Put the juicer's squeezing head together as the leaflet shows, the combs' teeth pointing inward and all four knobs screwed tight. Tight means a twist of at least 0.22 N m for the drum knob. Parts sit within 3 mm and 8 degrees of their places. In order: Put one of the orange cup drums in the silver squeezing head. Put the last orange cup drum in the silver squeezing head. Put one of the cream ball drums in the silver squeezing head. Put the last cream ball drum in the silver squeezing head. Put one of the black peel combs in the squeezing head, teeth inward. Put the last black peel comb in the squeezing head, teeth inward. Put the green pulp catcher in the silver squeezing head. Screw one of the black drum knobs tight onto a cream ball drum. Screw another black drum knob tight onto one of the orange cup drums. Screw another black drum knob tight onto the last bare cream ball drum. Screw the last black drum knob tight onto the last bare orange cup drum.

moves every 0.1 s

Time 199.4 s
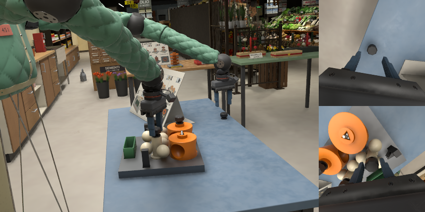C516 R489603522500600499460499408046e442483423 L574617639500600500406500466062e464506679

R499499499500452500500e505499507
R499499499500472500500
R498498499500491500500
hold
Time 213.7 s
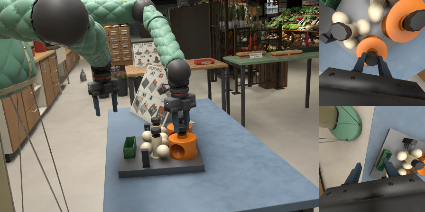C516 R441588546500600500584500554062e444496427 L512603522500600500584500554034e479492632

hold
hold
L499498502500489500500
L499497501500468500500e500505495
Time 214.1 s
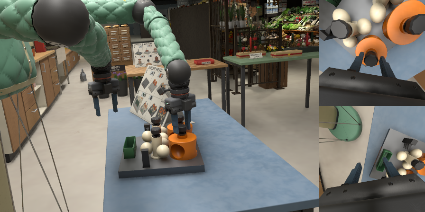C516 R441588546500600500584500554062e444496427 L512604523500600500576500564046e479492632

L499498501500454500500
L499497501500449500500e500504495
L499498501500449500500
L499498500500448500500e500507495
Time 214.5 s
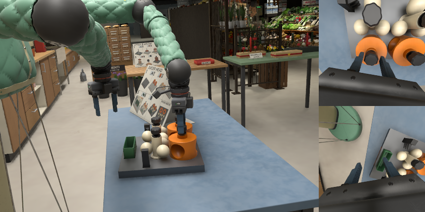C516 R441588546500600500584500554062e444496427 L513603522500600500520500598046e479491632

L498499501500448500500
L499497501500448500500e500506496
L499497501500449500500
L498497501500450500500e500503495
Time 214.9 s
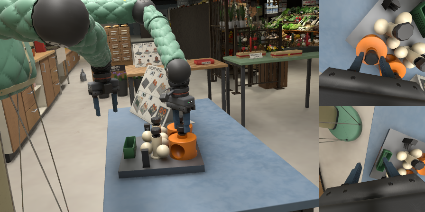C516 R441588546500600500584500554062e444497427 L513603522500600500444500583046e479492632

L498498501500449500500
L499497500500449500500e500506495
L499499501500449500500
L500498500500449500500e500504494
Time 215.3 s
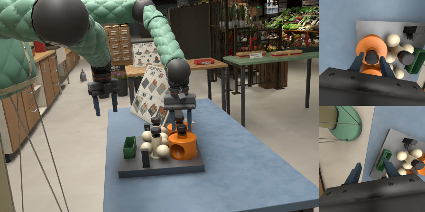C516 R441588546500600500584500554062e444496427 L513603522500600500400500509046e479491632

L500498501500449500500
L499498501500449500500e500505495
L499499501500448500500
L499497500500448500500e500505495
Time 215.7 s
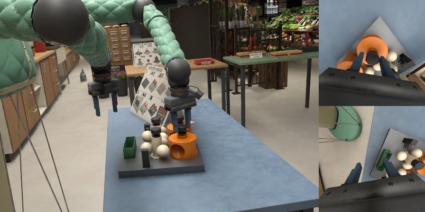C516 R441588546500600500584500554062e444496427 L513603523500600500423500436046e479491632

L499498501500448500500
L499498501500448500500e500505495
L499499501500448500500
L499499501500448500500e500506495
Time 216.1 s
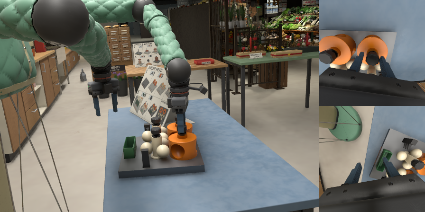C516 R441588546500600500584500554062e444496427 L513603523500600500490500400046e479490631

L498499501500449500500
L499497500499448500500e500505496
L499498501499459500500
L499498501500481500500
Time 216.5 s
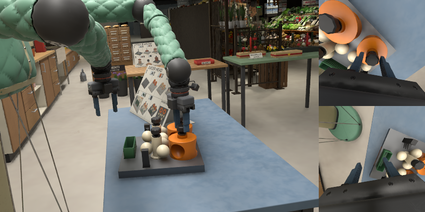C516 R441588546500600500584500554062e444496427 L513603523500600499553500415046e479490632

hold
hold
L499499501500500500500
L499499501500500500485
hold
